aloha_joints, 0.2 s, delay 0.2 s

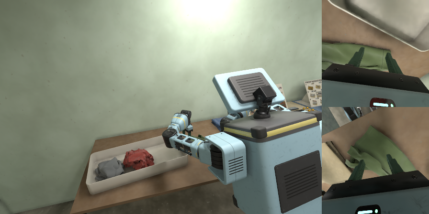R joints 120 15 -107 119 91 -73 116, 337 -17 134, 0 0 -100, 23 97 0, 63. L joints 99 29 -78 79 79 -94 -29, 572 178 140, -1 0 -100, 98 22 -1, 62. Torso joints 454. Base. Camera -428 635 906, 89 -23 -40, -29 -95 -9
[1.723, 0.505, -1.358, 1.372, 1.376, -1.645, -0.510, 0.56, 2.093, 0.255, -1.876, 2.081, 1.581, -1.270, 2.027, 0.57, 0.454, 0.000, 0.000, 0.000]

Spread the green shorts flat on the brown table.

[1.713, 0.448, -1.367, 1.284, 1.354, -1.620, -0.537, 0.50, 2.067, 0.198, -1.879, 2.102, 1.539, -1.262, 2.416, 0.51, 0.455, 0.000, 0.000, 0.000]
